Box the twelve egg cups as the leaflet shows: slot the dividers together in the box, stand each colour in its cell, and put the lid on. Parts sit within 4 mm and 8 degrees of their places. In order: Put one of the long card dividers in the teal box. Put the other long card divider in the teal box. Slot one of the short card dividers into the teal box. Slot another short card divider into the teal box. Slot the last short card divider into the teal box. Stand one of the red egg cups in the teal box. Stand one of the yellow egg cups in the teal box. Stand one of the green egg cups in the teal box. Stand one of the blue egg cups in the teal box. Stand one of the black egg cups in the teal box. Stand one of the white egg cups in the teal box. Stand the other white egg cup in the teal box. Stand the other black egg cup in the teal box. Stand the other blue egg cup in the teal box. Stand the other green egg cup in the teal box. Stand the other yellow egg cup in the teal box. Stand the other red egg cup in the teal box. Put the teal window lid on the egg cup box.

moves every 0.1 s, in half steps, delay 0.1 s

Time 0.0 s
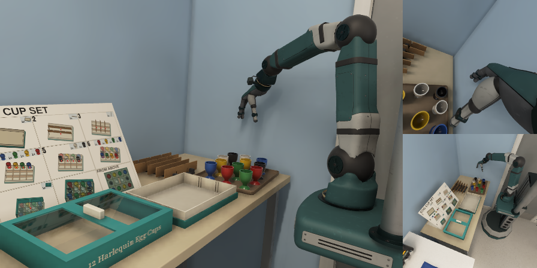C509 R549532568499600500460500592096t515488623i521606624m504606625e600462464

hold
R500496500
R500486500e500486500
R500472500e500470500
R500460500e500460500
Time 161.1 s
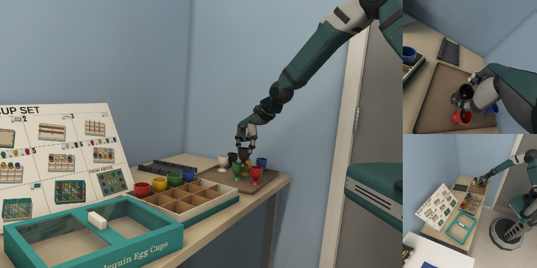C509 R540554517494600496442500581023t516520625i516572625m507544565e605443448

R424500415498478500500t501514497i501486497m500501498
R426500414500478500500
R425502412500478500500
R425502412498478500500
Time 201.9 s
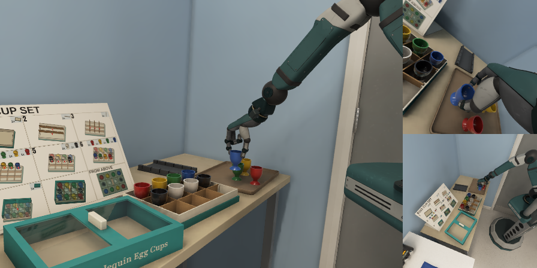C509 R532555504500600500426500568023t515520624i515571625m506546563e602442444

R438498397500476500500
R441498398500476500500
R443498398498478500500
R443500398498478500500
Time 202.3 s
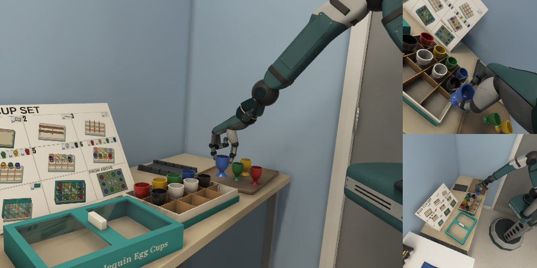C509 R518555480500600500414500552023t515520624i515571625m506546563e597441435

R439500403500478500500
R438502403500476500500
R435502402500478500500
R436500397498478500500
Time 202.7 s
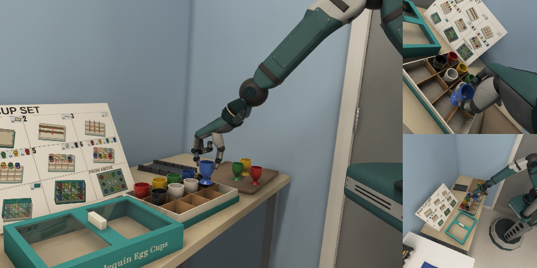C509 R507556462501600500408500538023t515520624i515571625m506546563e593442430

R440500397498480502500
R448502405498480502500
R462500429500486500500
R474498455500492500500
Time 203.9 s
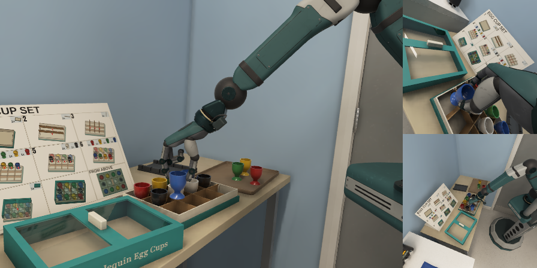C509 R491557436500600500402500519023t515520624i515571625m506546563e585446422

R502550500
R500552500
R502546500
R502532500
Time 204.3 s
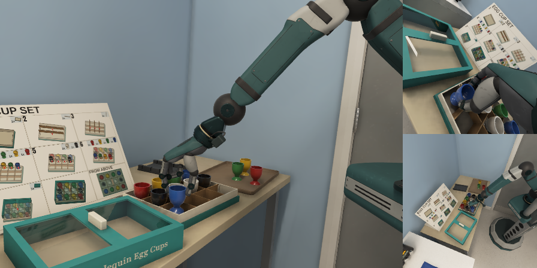C509 R491567436501600500402501519023t515520624i515571625m506546563e580450422

R502522500
R502514500
R502508500
hold
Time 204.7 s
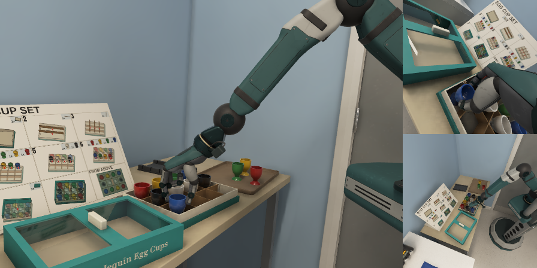C509 R491572436500600500402501519023t515520624i515571625m506546563e577453423

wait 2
Rt500507499i501493499
Rt500499500i500499500
Rt500498500i500502500
Rt500496500i500504500
Rt500492500i500509500m500499503
Ri500508500m500499506
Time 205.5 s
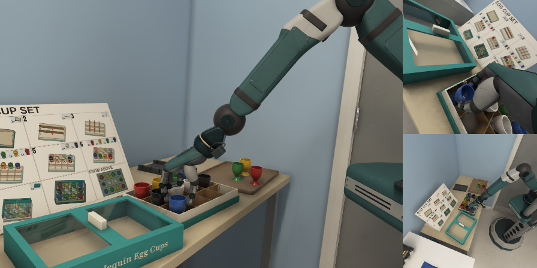C509 R491572436500600500402500519028t515517624i515575625m506545563e577453423

Rt500496500
Rm500500506
R500494500t501501500m500500505
R500484500m500499505
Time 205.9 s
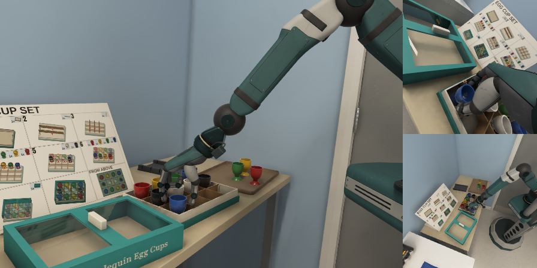C509 R491572436500600500402500519036t515511624i514581625m506544570e577453423

R503470505t500501500
R507460515500502500500i501500500
R516464533500506500500
R528482559502510500500
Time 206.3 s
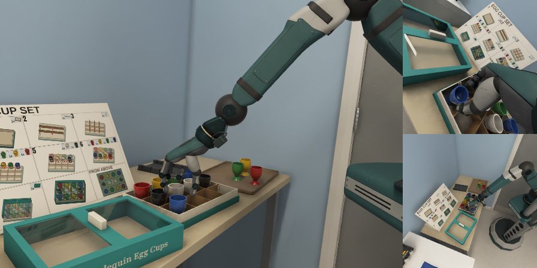C509 R492565438500600500402500521035t515512624i515581625m506543574e581450423

R540494579502514500500
R546500588502516500500
R549502592504516499500
R552504595504516499500
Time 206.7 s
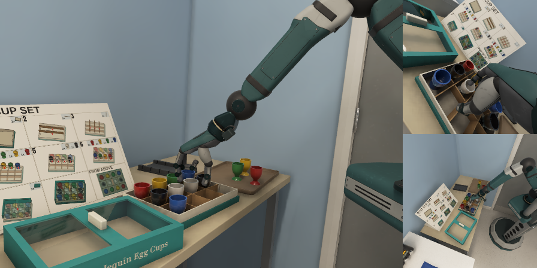C509 R502564457500600502405500532035t515512624i515581625m506543574e587447430

R553504599504518499500
R549502602504518499500
R546502605503518497500
R544502605503516497500
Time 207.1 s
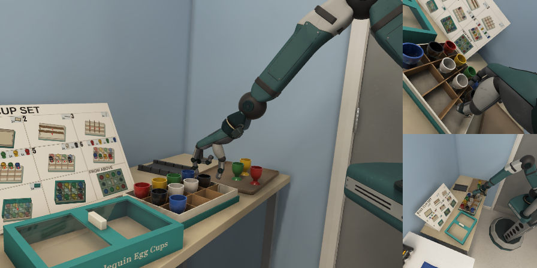C509 R511564475501600503410499543035t515512624i515581625m506543574e590446436

R544500605503516497500
R547496602504516499500
R549496600504516499500
R550500597502516498500
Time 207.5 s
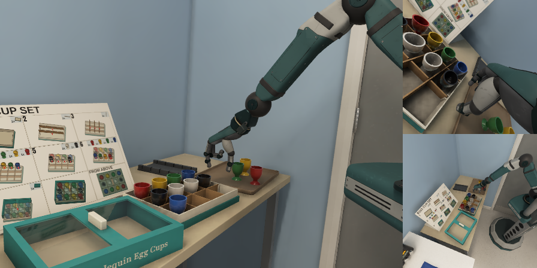C509 R520564496503600505416500554035t515512624i515581625m506543574e593447444

R550502597502516498500
R550502597504516499500
R549500593504514499500
R551500591503514497500
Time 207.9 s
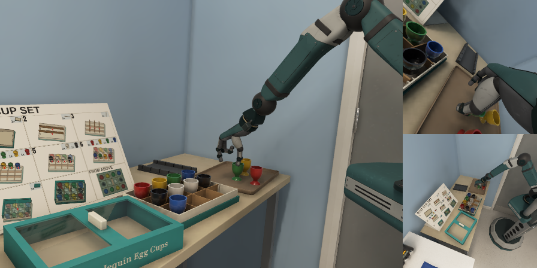C509 R531565519505600506423500564035t515512624i515581625m506543574e597451454

R544498576502512498500
R531498555502508500500
R517498531502504500500
R509498512
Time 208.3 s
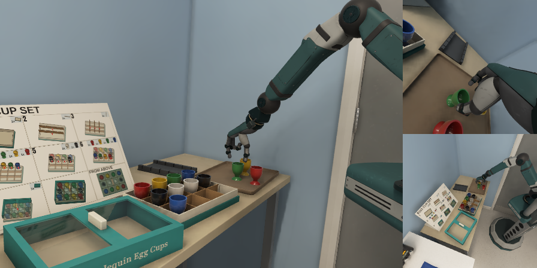C509 R538564531507600507428500569035t515512624i515581625m506543574e599453458

hold
hold
R500500502
R500504502
R502510500
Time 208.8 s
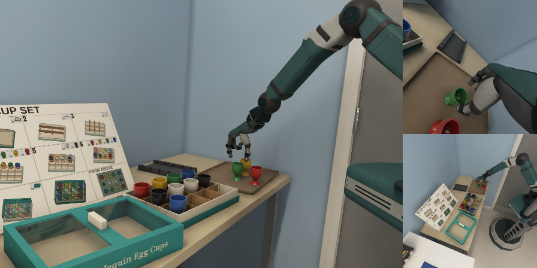C509 R538564532507599507428500569035t515512624i515581625m506543574e599453459

R502520500
R498530502
R499532504
R502524502
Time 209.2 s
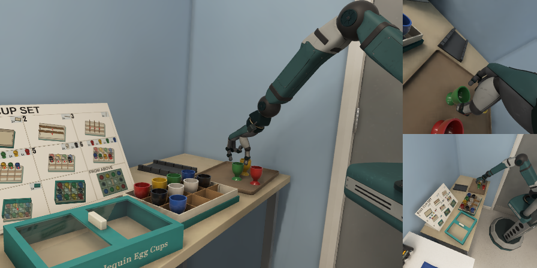C509 R538569532507599507428500569035t515512624i515581625m506543574e598456461

R504514499
R502506500
hold
hold
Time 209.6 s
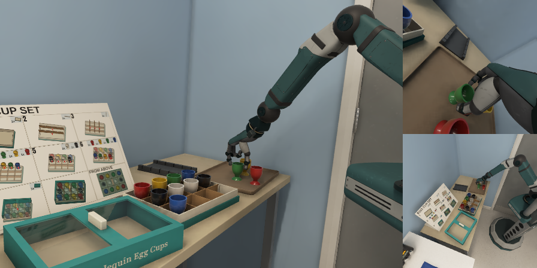C509 R539572532507599507428500569035t515512624i515581625m506543574e597457462

hold
Rt500505500i499495500
hold
Ri500495500
Rt500504500i500495500
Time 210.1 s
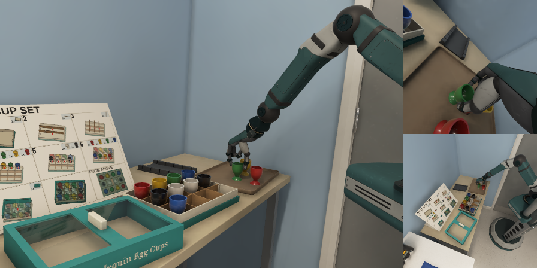C509 R539572532507599507428500569029t515516624i515577625m506543574e597457462

Rt500504500i500495500
Rt500504500i500495500
Rt500504500i500494500
Ri501495499
Rt500508498i501491498m500500497
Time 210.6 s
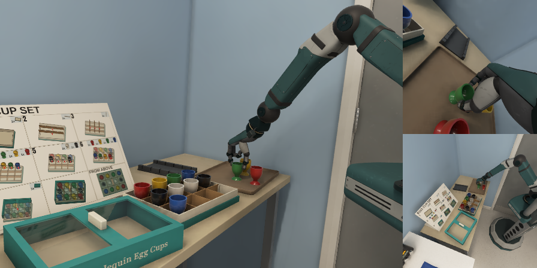C509 R539572532507599507428500569024t515519625i515573626m506543574e597457462

Rt501513497i502487497
R500494500m500500497
R500482500t501514497i501487497m500500497
R500460498m500500497
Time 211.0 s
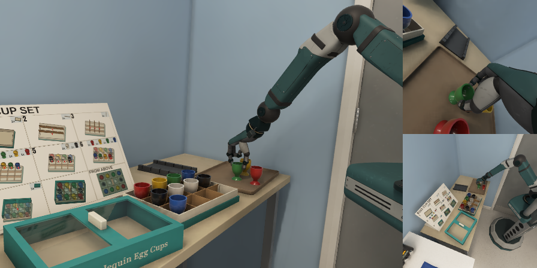C509 R539571532507599507428500569022t515520624i515571625m507543571e598456461

R502436498t501513498m500500497
R497428488500498500500
R488436472500494500500m500500497
R474456448500490500500
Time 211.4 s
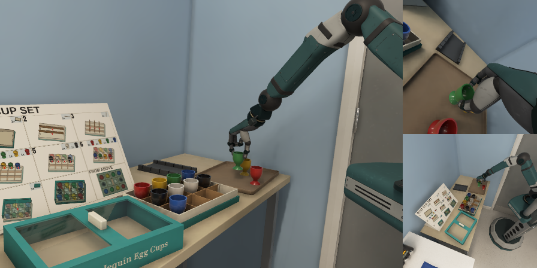C509 R538560531507599507427500569022t515520624i515571625m507543567e601451457

R463478424500486500500
R455492410500482500500m500501498
R452498402500480498500
R454498402500480500500
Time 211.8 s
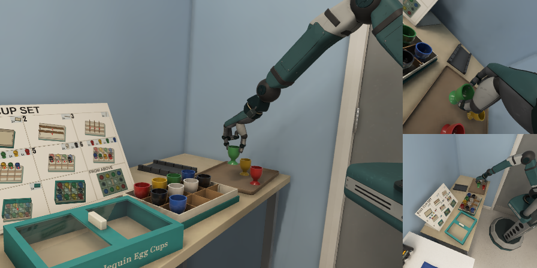C509 R530554514506599509420500560022t515520624i514571625m507544564e600444447

R455498399500480500500
R454500395498480500500
R451502392498478500500
R449500392498478500500
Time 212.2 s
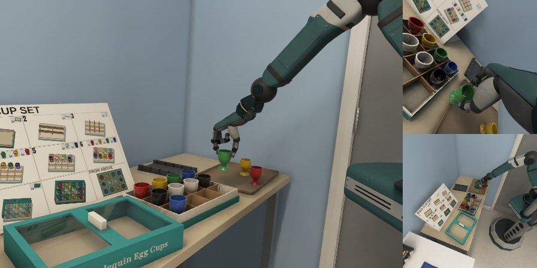C509 R521554493505599510412500547023t515520624i514571625m507545564e598442438

R449500392498478500500
R452500394500478500500
R456500393500476500500
R458500395500478500500
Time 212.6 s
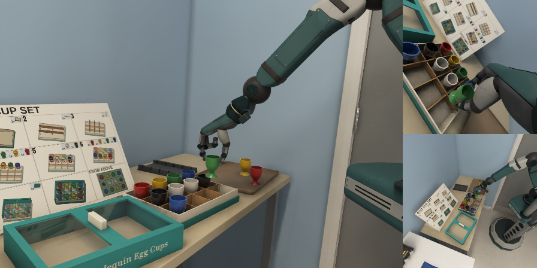C509 R511554471503599510405500531023t515520624i514571625m507545564e595441431

R455502399498480500500
R459504417498482500500
R472504441500488500500
R486502464500494500500
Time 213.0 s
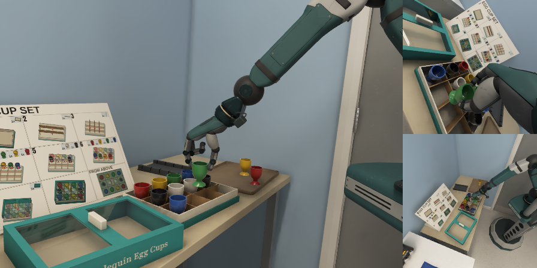C509 R502555452502599511401500517023t515520624i514571625m507545564e592442426

hold
R499500494500500500500
hold
R500498498500500500500
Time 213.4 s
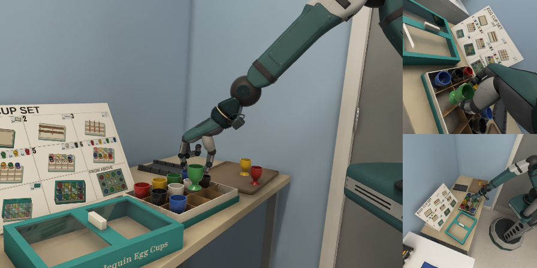C509 R501555449502599510401500515023t515520624i514571625m507545564e591442425

R500504500
R500512500
R502530500
R502550500
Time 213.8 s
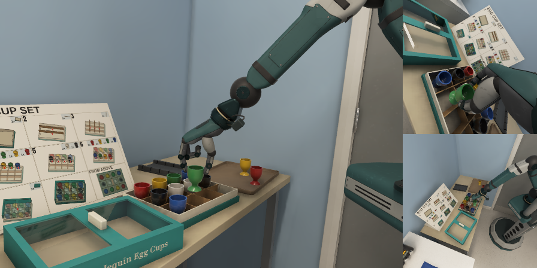C509 R501556449502599510401500515023t515520624i514571625m507545564e591442425

R500560500
R500554500
R500542500
R500528500
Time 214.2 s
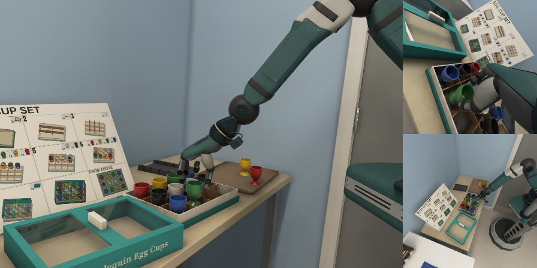C509 R501567449502599510401500515023t515520624i514571625m507545564e584448427

R500516500
R500508500
hold
hold
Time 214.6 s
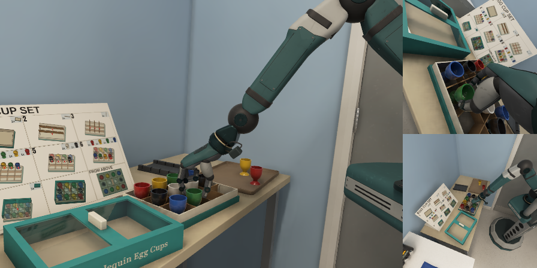C509 R501572449502599510401500515023t515520624i514571625m507545564e582450428

hold
Rt500507499i501493499
Rt499500500i500499500
Rt500498500i500502500
Rt500496500i500504500
Rt500492500i500509500m500499503
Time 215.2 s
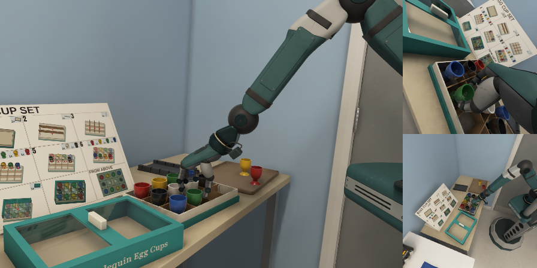C509 R501572449502599510401500515026t515518624i514574625m507545564e582450428

Rt501493500m500499506
Rt501496500i501505500m500499507
Rm500500506
R502494500t500501500m500500504
